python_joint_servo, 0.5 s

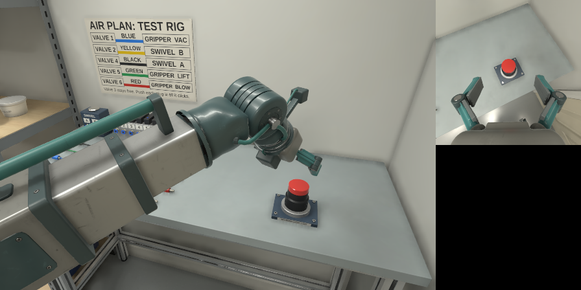R joints 42 103 61 61 13 -62 160, 609 -447 186, 62 -28 -73, -42 -91 0, 96. Torso joints 593. Camera 109 -435 494, 84 25 -49, 28 -96 -2
arm.servo_j([0.739, 1.795, 0.061, 0.061, 0.234, -1.084, 2.798])
arm.gripper.move(0.096)
torso.move(0.593)

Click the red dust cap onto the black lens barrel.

arm.servo_j([0.743, 1.804, 0.058, 0.059, 0.235, -1.095, 2.796])
